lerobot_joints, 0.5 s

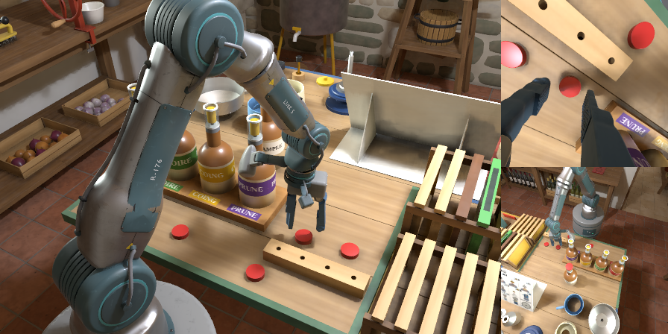R joints 43 28 118 6 37 -43, 375 -303 57, 1 8 -100, 10 99 8, 54. Torso joints 89. Base. Camera -410 -293 829, 79 9 -61, 8 -100 -4
{"j1.pos": 43.4, "j2.pos": 28.0, "j3.pos": 118.1, "j4.pos": 6.3, "j5.pos": 36.7, "j6.pos": -42.5, "grip.pos": 60, "t1.pos": 89.1, "forward.pos": 0.0, "left.pos": 0.0, "turn_left.pos": 0.0}

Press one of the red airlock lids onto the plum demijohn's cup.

{"j1.pos": 43.1, "j2.pos": 29.0, "j3.pos": 118.4, "j4.pos": 6.3, "j5.pos": 35.0, "j6.pos": -42.4, "grip.pos": 60, "t1.pos": 89.1, "forward.pos": 0.0, "left.pos": -0.3, "turn_left.pos": 0.0}
